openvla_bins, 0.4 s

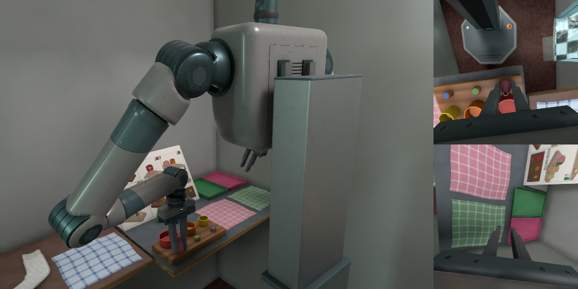R 144 114 1446, -29 79 53, -62 -58 52, 28. L -133 360 1012, 2 96 27, -71 20 -68, 30. Base. Camera 658, -2 -97 -26

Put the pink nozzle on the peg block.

128 128 128 128 128 128 55 128 128 128 128 128 128 88 128 128 128
